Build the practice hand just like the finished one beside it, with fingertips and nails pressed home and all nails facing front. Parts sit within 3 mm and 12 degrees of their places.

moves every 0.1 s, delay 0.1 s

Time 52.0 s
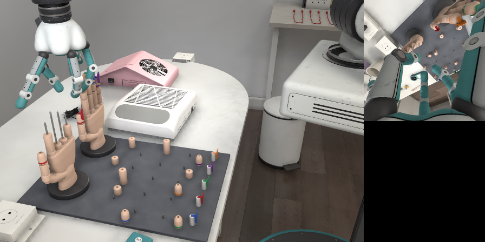C530 R441584434500600503596500472033t500475647i613463629m515520647r485520646l387464629e537489445

R539525495498501500500
R532537496499501500500i502499498
R525544497500501500500
R518548498500501500500
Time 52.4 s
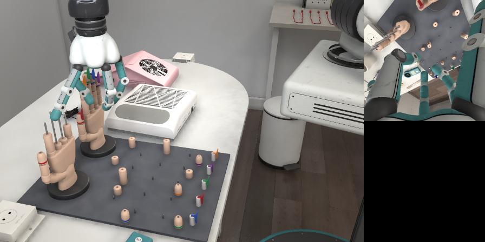C530 R456594431500600500595500470033t500475647i611464631m515520647r485520646l387464629e545481445

R513549498500502500500i500500499
R510548498
R508544499500501500500i500500499
R505537500i502499498
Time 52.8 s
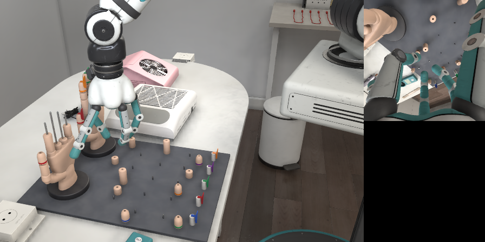C530 R462616430500600500595500468033t500475647i611464631m515520647r485520646l387464629e539487443

R502528500i502499498
R501518501
R502510501i504499496
Ri504499496
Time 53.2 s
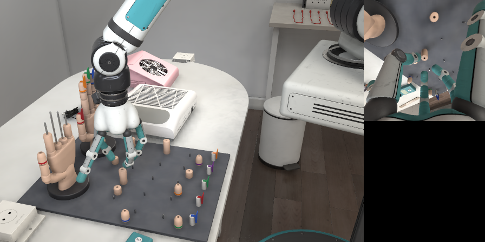C530 R463629430501600500595499468033t500475647i609464632m515520647r485520646l387464629e533493442

hold
hold
R500504501
R499510501
